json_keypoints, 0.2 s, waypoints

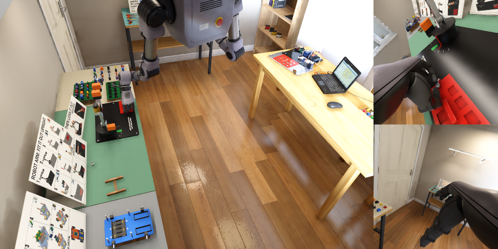R 473 -277 1247, 43 27 -86, 90 -22 38, 96, tips 15 -12 123, 26 105 124, 5 106 125, -16 106 122, -40 102 103. L 330 319 840, 5 -2 -100, 90 -44 5, 7, tips 15 -31 108, 22 -62 109, 5 -43 74, -11 -40 66, -27 -37 59. Base. Camera -959 763 1947, 59 -43 -69, -59 -81 0
{"right": {"points": [421.4, -309.1, 1350.0, 421.3, -264.1, 1224.6, 525.3, -290.0, 1268.8], "thumb": [15.0, -12.0, 123.1], "index": [25.9, 105.4, 124.4], "middle": [5.0, 106.2, 125.3], "ring": [-16.1, 106.2, 121.7], "little": [-39.7, 102.0, 103.2]}, "left": {"points": [324.1, 321.1, 959.5, 341.9, 312.8, 840.4, 317.6, 324.6, 839.0], "thumb": [15.3, -30.9, 107.9], "index": [22.3, -62.4, 109.3], "middle": [5.0, -43.5, 74.0], "ring": [-11.3, -40.1, 66.0], "little": [-27.0, -37.5, 59.5]}, "base": [0.0, 0.0, 0.000]}

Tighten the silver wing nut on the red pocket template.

{"right": {"points": [421.0, -308.4, 1349.9, 421.0, -264.2, 1224.1, 525.0, -289.7, 1268.6]}, "left": {"points": [323.9, 324.8, 958.4, 336.9, 310.0, 839.3, 319.3, 330.6, 837.9], "thumb": [15.6, -30.5, 108.2], "index": [22.2, -62.4, 109.3], "middle": [5.0, -43.6, 73.6], "ring": [-11.3, -39.9, 65.9], "little": [-27.1, -37.9, 57.9]}, "base": [-0.4, 0.0, 0.000]}
